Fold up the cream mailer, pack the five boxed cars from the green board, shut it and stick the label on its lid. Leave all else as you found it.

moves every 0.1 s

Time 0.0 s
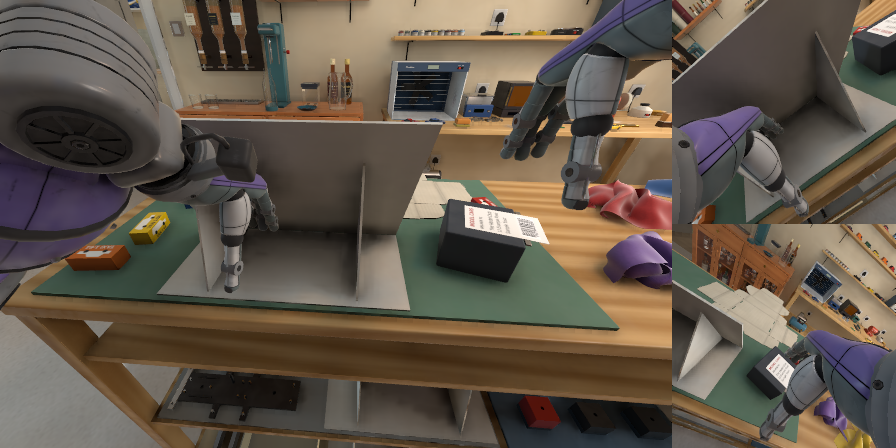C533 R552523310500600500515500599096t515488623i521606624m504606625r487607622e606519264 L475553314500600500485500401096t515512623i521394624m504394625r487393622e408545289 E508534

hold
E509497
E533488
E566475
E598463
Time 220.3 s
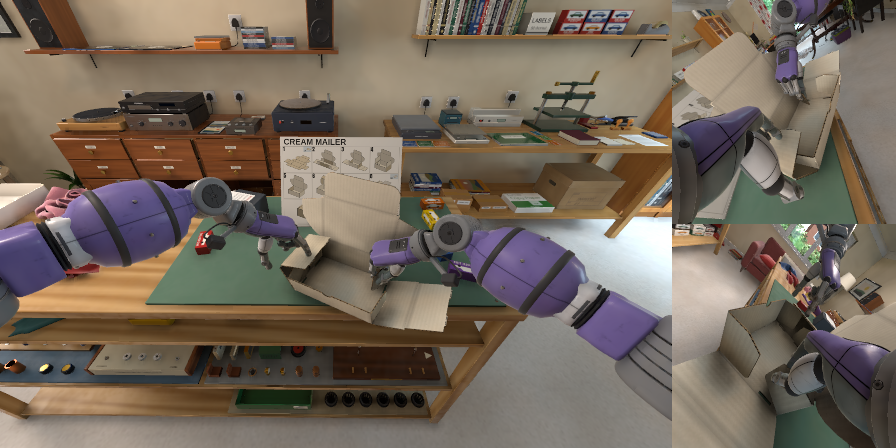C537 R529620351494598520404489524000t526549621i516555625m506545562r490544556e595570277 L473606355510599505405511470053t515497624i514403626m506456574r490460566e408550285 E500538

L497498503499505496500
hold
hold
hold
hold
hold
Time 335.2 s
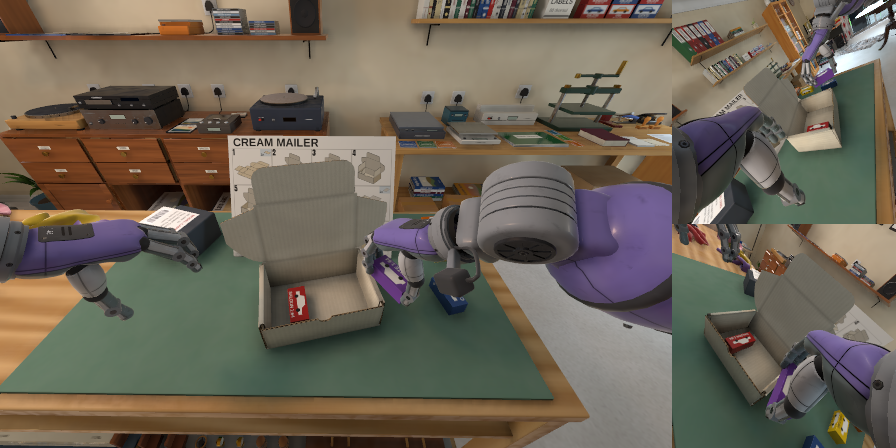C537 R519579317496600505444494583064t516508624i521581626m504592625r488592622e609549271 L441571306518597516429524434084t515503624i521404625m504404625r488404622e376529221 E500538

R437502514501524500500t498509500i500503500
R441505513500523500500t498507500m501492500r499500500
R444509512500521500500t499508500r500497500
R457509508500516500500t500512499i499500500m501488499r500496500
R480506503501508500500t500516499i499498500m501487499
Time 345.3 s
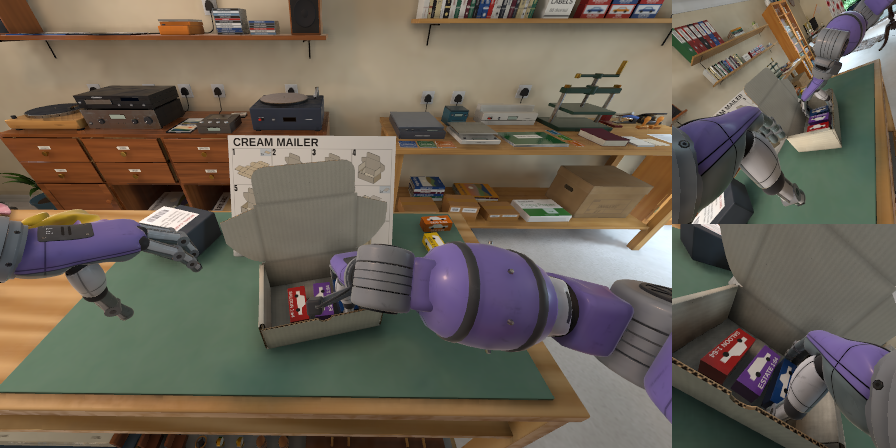C537 R506604327498600507478493597072t515505624i521592625m504592626r487585621e586563284 L441571306518597516429524434084t515503624i521404625m504404625r488404622e376529221 E500538

Ri500501500m500501500r500502500
Rt500499500i500502500m500502500r500503500
Rt500498500i500503500m500503500r500504500
Rt500490500i500507500m500508500r500510500
Rt500492500i500505500m500505500
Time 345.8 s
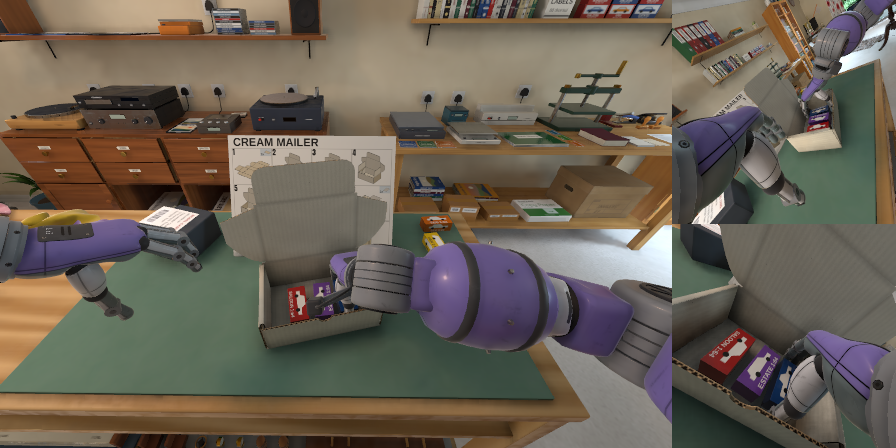C537 R506604327498600507478493597086t515498625i521599625m504599626r487594622e587563284 L441571306518597516429524434084t515503624i521404625m504404625r488404622e376529221 E500538

Rt500496500i500501500m500502500
Rt500501500i500497500m500497500
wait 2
Ri500499500m500499500
hold
R500488500
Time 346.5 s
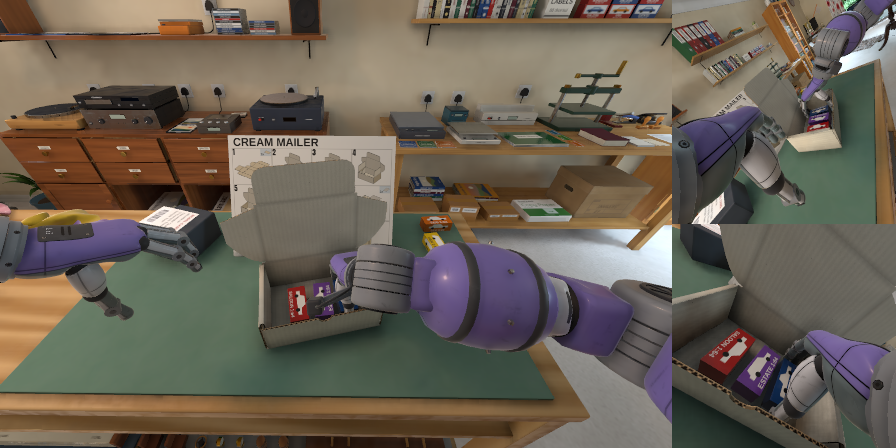C537 R506604326498600506478493597084t515497624i521596625m504596626r487597622e587563284 L441571306518597516429524434084t515503624i521404625m504404625r488404622e376529221 E500538

R500465500e500481509
R502449498e501473511
R507445494e504472508
R520453489e516476498
R539468485500501500500e534481483
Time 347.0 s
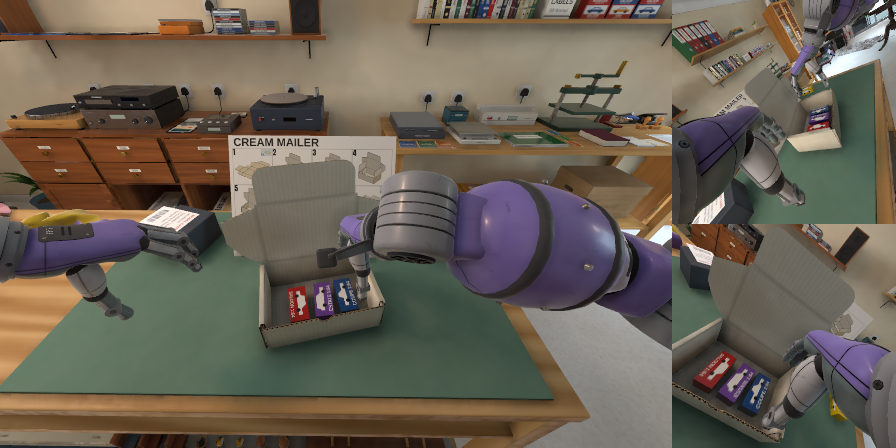C537 R512579323498600507478493597083t515497624i521596625m504596626r487597621e590552287 L441571307518597516429525434084t515503624i521404625m504404625r488404622e376529221 E500538

R554480494
R560490513499502500500
R558497528
R553502535500501500500
R549506539500502499500
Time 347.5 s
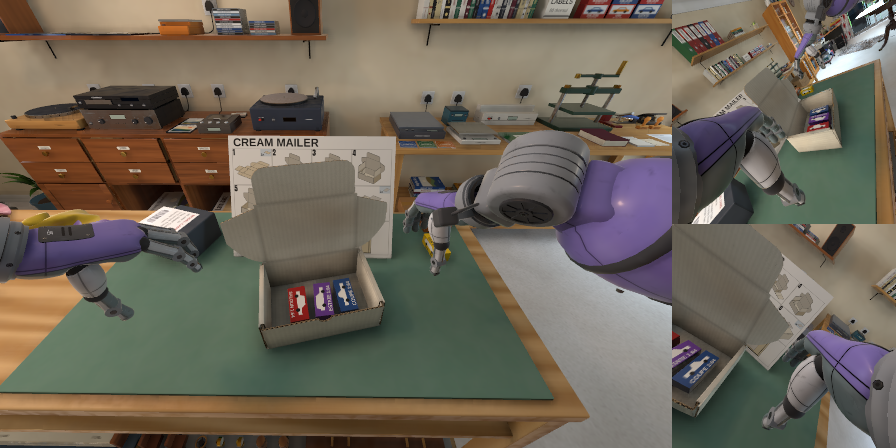C537 R543576334498600507481493598083t515497624i521596625m504596626r487597621e611546270 L441571307518597516429525434084t515503624i521404625m504404625r488404622e376529221 E500538

R543510540
R535516541e502502497
R527521542501501500500e496504505
R522524543e490507511
R520525543501501500500e486509514
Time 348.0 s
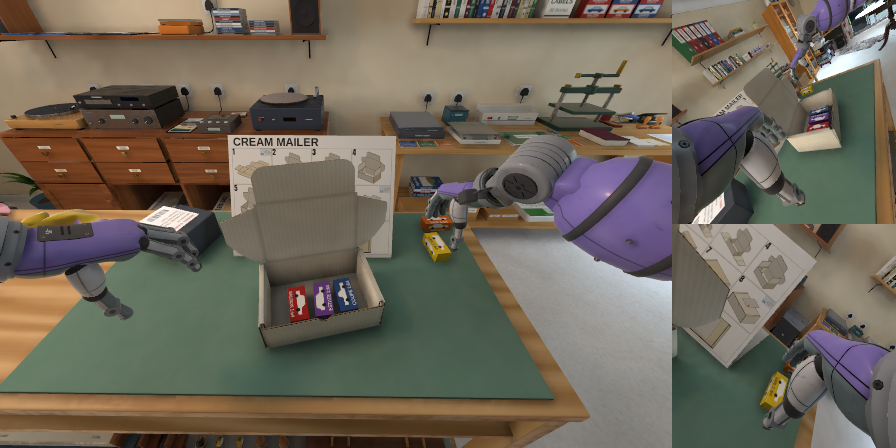C537 R560585358498600506483494598083t515497624i521596625m504596626r487597621e611548270 L441571306518597516429525434084t515503624i521404625m504404625r488404622e376529221 E500538

R514520532
R506511515
R500503503
hold
hold
